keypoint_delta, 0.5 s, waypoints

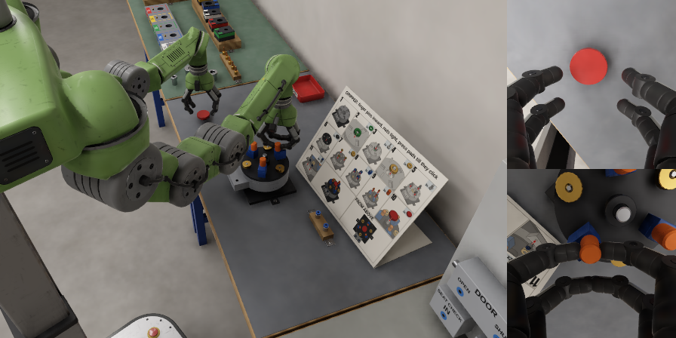R 69 887 1013, 0 100 0, -96 0 26, 12, tips 19 -15 131, 18 13 131, -18 5 130, -18 -5 129. L -183 957 1285, 0 100 0, 99 0 -11, 58, tips 19 37 147, 18 -36 147, -18 -37 146, -18 37 146. Base. Camera 1012, 0 70 72, 100 1 0

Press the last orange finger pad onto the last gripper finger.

R500500500487500502510500496t500512493i500482490m500485490r500515491 L500500500505500500496500501t500500500i500499500m500500500r500500500 B500500500
